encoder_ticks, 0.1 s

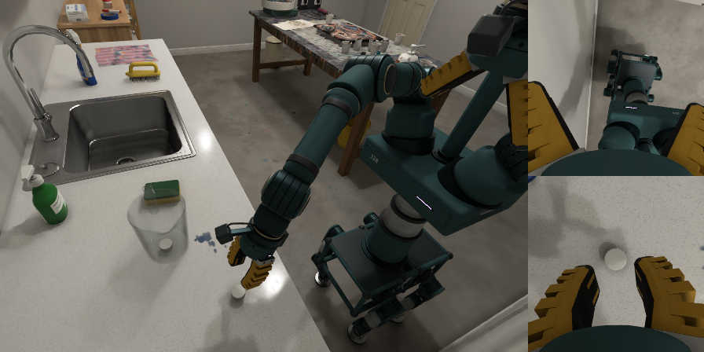R joints -24 74 -1 49 -33 44 33, 744 114 91, 40 6 -91, 15 -99 0, 35. L joints -11 10 3 83 -20 91 14, 488 213 450, 0 0 -100, 0 -100 0, 87. Torso joints 180. Camera 854 378 609, -34 -66 -67, -91 41 6
1772,2895,2033,2609,1676,2554,2421,35,1925,2164,2079,2998,1821,3084,2206,87,180

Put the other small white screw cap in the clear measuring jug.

1774,2904,2032,2604,1675,2548,2421,33,1925,2164,2079,2998,1821,3084,2207,87,180
